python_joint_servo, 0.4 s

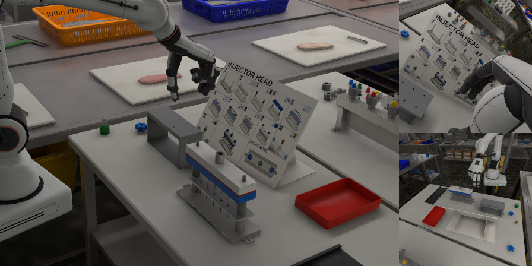R joints 24 -8 114 1 44 -33, 559 -164 1144, 1 -1 -100, 98 -18 1, 72, tips 22 20 177, 33 113 178, 9 114 178, -14 57 94, -31 55 85. Torso joints 531. Base. Camera -502 -1285 1811, 62 63 -46, 72 -69 4
arm.servo_j([0.418, -0.140, 1.986, 0.025, 0.770, -0.568])
arm.gripper.move(0.072)
arm.move_thumb(0.022, 0.020, 0.177)
arm.move_index(0.033, 0.113, 0.178)
arm.move_middle(0.009, 0.114, 0.178)
arm.move_ring(-0.014, 0.057, 0.094)
arm.move_little(-0.031, 0.055, 0.085)
torso.move(0.531)
base.move(0.000, 0.000, 0.000)

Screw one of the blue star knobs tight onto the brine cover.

arm.servo_j([0.421, -0.137, 1.984, 0.029, 0.773, -0.575])
arm.move_index(0.033, 0.114, 0.178)
arm.move_middle(0.009, 0.114, 0.177)
arm.move_ring(-0.014, 0.058, 0.093)
arm.move_little(-0.030, 0.056, 0.084)
base.move(0.015, 0.048, 0.000)
